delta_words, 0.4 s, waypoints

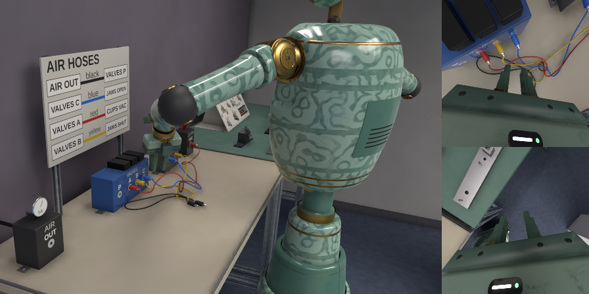R 463 476 1775, -8 94 33, 85 -11 51, 34. L -171 509 1249, -15 95 26, 86 -1 51, 22. Base. Camera 625, 2 32 95, 100 -6 0

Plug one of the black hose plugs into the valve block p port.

R right 0 L right 46 up 4 near 7 cw 39 B500500500
